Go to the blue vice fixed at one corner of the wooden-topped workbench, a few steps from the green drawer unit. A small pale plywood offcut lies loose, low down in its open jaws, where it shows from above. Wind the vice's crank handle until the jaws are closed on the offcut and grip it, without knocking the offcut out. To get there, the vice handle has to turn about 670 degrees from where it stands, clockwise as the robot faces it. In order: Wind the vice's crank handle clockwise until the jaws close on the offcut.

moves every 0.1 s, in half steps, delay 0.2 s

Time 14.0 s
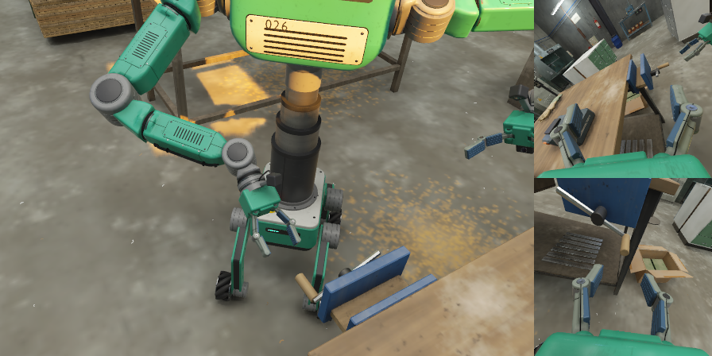C542 R514677394544542420412499452060e415642474 L616626406433521429437535569116e693589515

hold
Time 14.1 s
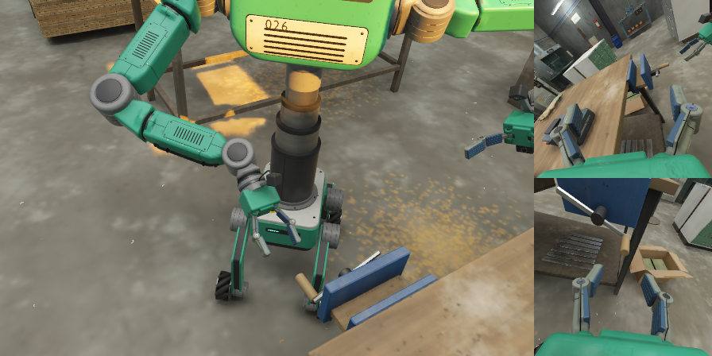C542 R514677394544542420412499452060e415642474 L616626406433521429437535569116e693589515

done
